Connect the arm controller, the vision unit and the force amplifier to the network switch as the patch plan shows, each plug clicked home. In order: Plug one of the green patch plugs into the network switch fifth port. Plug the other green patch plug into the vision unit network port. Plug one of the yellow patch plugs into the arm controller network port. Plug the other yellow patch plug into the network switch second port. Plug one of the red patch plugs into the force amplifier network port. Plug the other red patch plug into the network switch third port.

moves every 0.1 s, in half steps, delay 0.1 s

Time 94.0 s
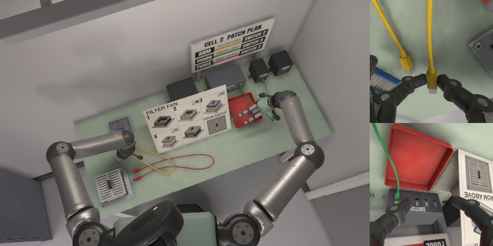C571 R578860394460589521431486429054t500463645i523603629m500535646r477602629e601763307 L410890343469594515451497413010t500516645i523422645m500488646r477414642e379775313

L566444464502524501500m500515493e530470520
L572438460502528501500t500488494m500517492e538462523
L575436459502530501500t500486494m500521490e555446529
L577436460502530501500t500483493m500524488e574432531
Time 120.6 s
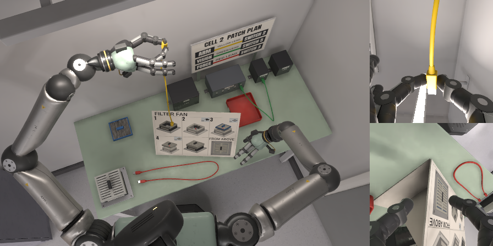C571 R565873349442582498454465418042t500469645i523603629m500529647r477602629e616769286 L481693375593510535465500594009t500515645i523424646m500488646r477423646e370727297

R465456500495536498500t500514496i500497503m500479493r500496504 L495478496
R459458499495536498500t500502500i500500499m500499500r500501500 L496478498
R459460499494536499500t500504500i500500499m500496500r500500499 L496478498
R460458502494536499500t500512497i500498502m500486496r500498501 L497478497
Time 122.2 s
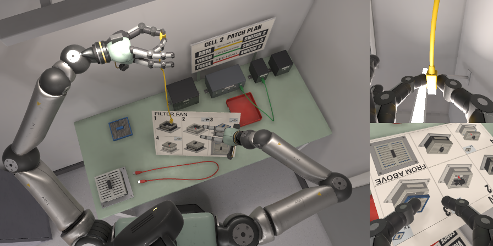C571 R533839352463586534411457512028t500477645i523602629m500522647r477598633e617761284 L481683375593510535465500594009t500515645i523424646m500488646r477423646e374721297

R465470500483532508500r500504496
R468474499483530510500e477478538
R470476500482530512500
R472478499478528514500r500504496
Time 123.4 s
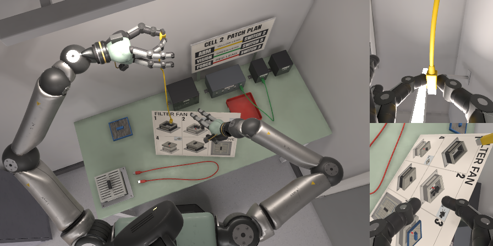C571 R515827352447582521457453577028t500477645i523602629m500522647r477598634e613759292 L481683375593510535465500594009t500515645i523424646m500488646r477423646e374721297

R480490500484522526500
R480490500484520526500
R482492501486520527500
R482496501485520528500
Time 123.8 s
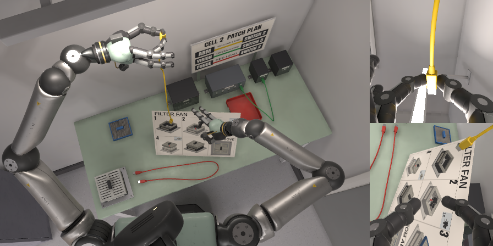C571 R511825353436574521479457588028t500477645i523602629m500522647r477597634e615763289 L481683375593510535465500594009t500515645i523424646m500488646r477423646e374721297

R482496501485520528500r500504497
R484496502487518529500
R485496504488518532500
R485498504488518532500r500504496e506516485
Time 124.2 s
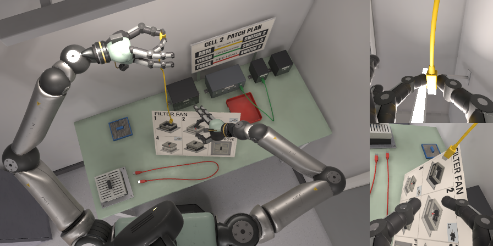C571 R507824354424561524501465594028t500477645i523602629m500522647r477599632e617767285 L481683375593510535465500594009t500515645i523424646m500488646r477423646e374721297

R486498502489516530500e504514491
R485500504490516533500r500504497e505516489
R483500503494518534500r500503498e501526492
R483498503496518533500r500503497
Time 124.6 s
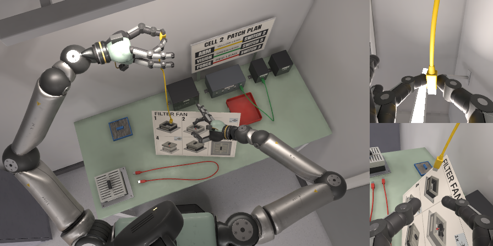C571 R504824355415543530521476595028t500477645i523602629m500522647r477601631e618771282 L480683375593510535465500594009t500515645i523424646m500488646r477423646e374721297

R484500502497516531500
R491500500498510519500r500502498
hold
hold
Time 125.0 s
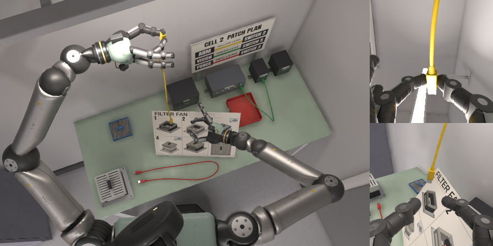C571 R501824356412529537533482593028t500476645i523602629m500522647r477600631e618774281 L481683375593510535465500594009t500515645i523424646m500488646r477423646e374721297

hold
hold
R483502503t500501500m500499500r500502498
R467506510t500503499m500495498r500501499
R456510515498500499500t500501500m500499500
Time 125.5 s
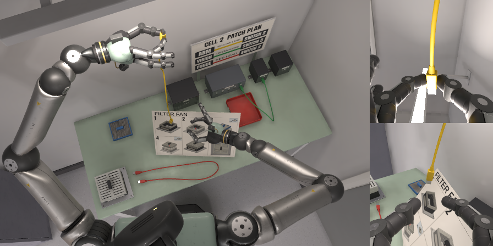C571 R499824357412529537533482593027t500477645i523602629m500521647r477601631e616776284 L481683375593510535465500594009t500515645i523424646m500488646r477423646e374721297

R454510519t500503499m500496499
R458508516499500497500t500500501m500501501r500503497
R469506510499500497500
R483502503
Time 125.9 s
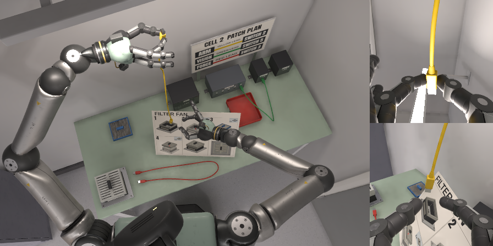C571 R490827361412530536533483593023t500478645i523602629m500519646r477600631e611778292 L480683376593510535465500594009t500515645i523424646m500488646r477423646e374721297

hold
hold
hold
hold
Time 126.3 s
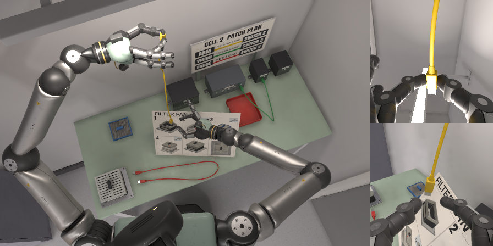C571 R489827362412531537533483593025t500478645i523602629m500520647r477600631e611779293 L481683375593510535465500594009t500515645i523424646m500488646r477423646e374721297

hold
hold
hold
hold
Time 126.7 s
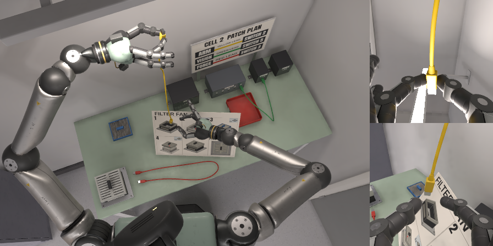C571 R489827362412531537533483593025t500478645i523602629m500520647r477600631e611779293 L481683375593510535465500594009t500515645i523424646m500488646r477423646e374721297

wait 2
R496498498
R483498503
R468498508e477502531
R464498508
R468496508 L497498497
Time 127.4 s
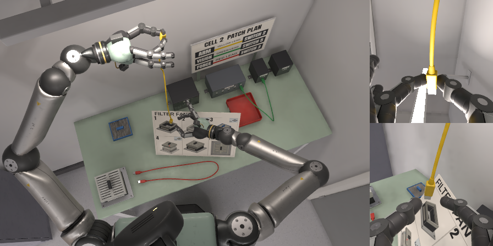C571 R485827363412530536533483593025t500478645i523602629m500520647r477600631e607779298 L481683375593510535465500594009t500515645i523424646m500488646r477423646e374721297

R472496505
R476496505
R486498502
hold
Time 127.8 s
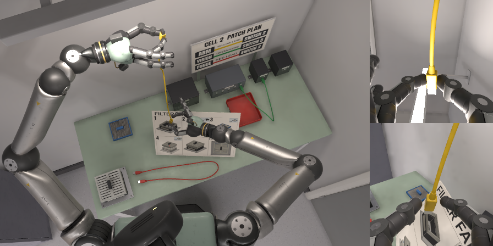C571 R479827365412531537533483593025t500478645i523602629m500520647r477600631e604780301 L480683375593510535465500594009t500515645i523424646m500488646r477423646e374721297

hold
Rt500503500m500498500r500502498
Rt500506500m500495500
Rt500506500m500495500
Rt500506500m500495500
R499498497t500506500m500495500r500503497
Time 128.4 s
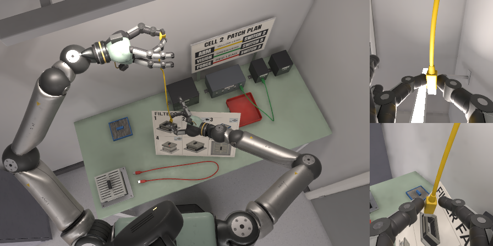C571 R479827365412531537533483593015t500483645i523602629m500516647r477599632e604780301 L480683375593510535465500594009t500515645i523424646m500488646r477423646e374721297

Rt500506500m500495500
Rt500505498m500492497
Rt500512494i500497502m500480490r500500499
Rt500520489i500494505m500469482r500497502
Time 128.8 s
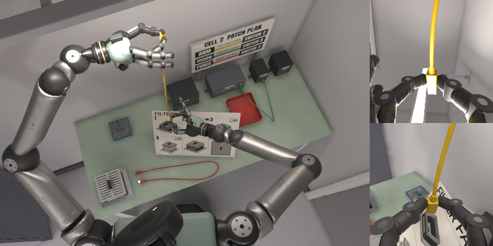C571 R479827365412531537533483593010t500486646i523602629m500514647r477599633e604780301 L480683375593510535465500594009t500515645i523424646m500488646r477423646e374721297

Rt500521489i500492507m500469482r500495504
Rt500521489i500494505m500469482r500496503
Ri500495503r500497502
Ri500496503m500468482
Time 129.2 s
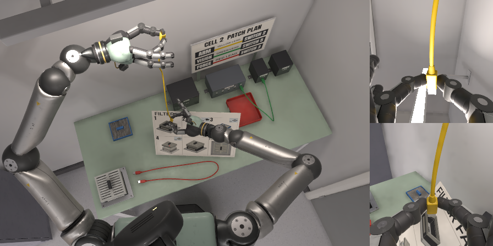C571 R479827365412531537533483593008t500487645i523593637m500513646r477591639e604780301 L480683375593510535465500594009t500515645i523424646m500488646r477423646e374721297

hold
Rr500501499
hold
hold
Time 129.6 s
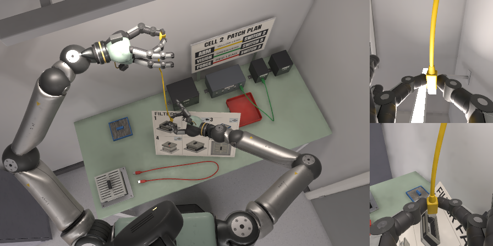C571 R479827365412531537533483593008t500488644i523589640m500513646r477586642e604780301 L480683375593510535465500594009t500515645i523424646m500488646r477423646e374721297

hold
R502498496
hold
R501500498
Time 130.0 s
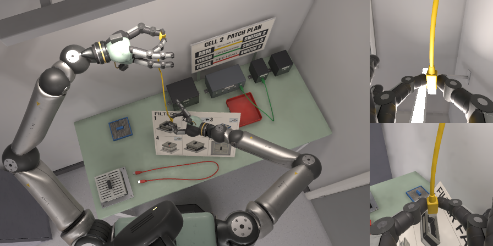C571 R479827365412531537533483593008t500488644i523589640m500513646r477584643e604780301 L480683375593510535465500594009t500515645i523424646m500488646r477423646e374721297

hold
hold
hold
hold
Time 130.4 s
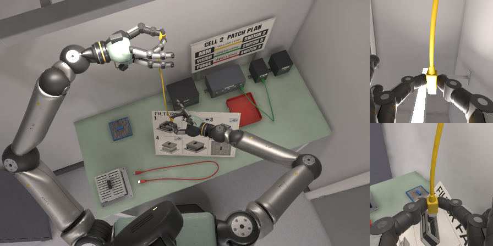C571 R479827365412531537533483593008t500488644i523589640m500513646r477584643e604780301 L480683375593510535465500594009t500515645i523424646m500488646r477423646e374721297

hold
hold
hold
hold
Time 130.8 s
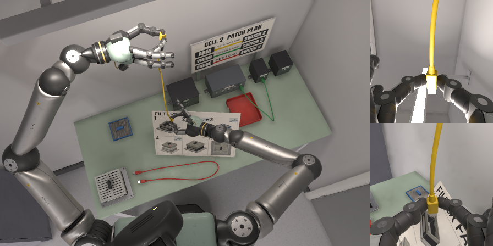C571 R479827365412531537533483593008t500488644i523589640m500513646r477584643e604780301 L480683375593510535465500594009t500515645i523424646m500488646r477423646e374721297

hold
hold
Rt500519491i500499500m500467481
hold
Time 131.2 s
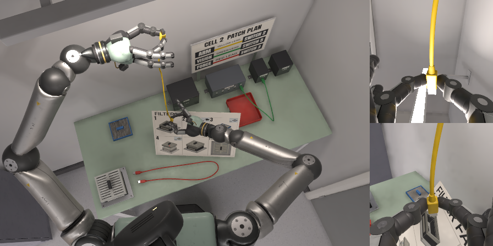C571 R479827365412531537533483593008t500488644i523589640m500513647r477584643e604780301 L480683375593510535465500594009t500515645i523424646m500488646r477423646e374721297

hold
Ri500496502m500467480
R499498497i500494503
hold
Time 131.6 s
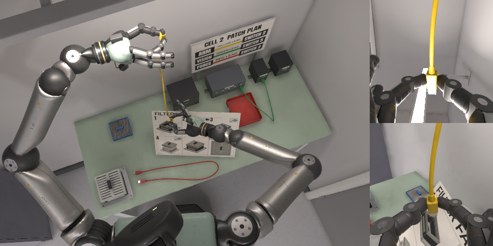C571 R479827365412531537533483593008t500487644i523586641m500513646r477584643e604780301 L480683375593510535465500594009t500515645i523424646m500488646r477423646e374721297

Ri500495503m500467481
Ri500495502
hold
Lt500491496i500499499m500517492r500499500
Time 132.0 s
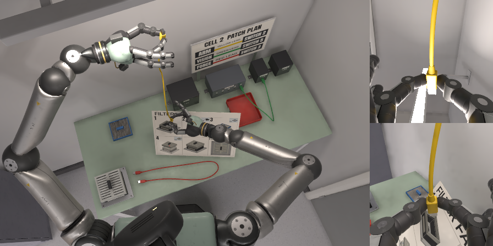C571 R479827365412531537533483593008t500487644i523579645m500513646r477584643e604780301 L480683375593510535465500594009t500515645i523424646m500488646r477423646e374721297

hold
hold
hold
hold
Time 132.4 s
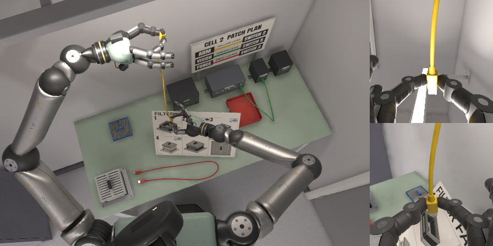C571 R479827365412531537533483593008t500487644i523578645m500513646r477584643e604780301 L480683375593510535465500594009t500516645i523423645m500489645r477422645e374721297

hold
hold
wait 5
Lt500489496m500515493
hold
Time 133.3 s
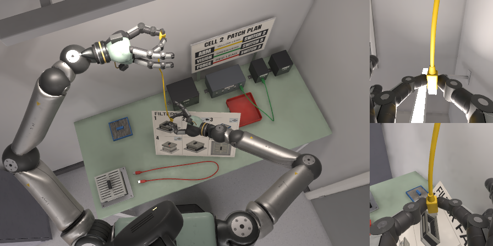C571 R479827365412531537533483593008t500487644i523578645m500513646r477584643e604780301 L480683375593510535465500594009t500516645i523423645m500489645r477422646e374721297

hold
hold
hold
hold
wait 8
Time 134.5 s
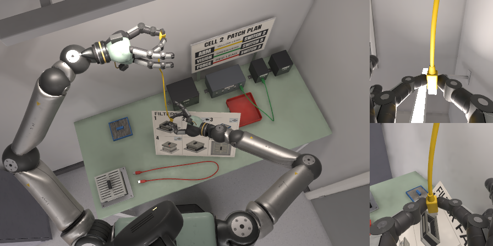C571 R479827365412531537533483593008t500487644i523578645m500513646r477584643e604780301 L480683375593510535465500594009t500516645i523423645m500489645r477422646e374721297

hold
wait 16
Rm500466480
B503497498
B509490494
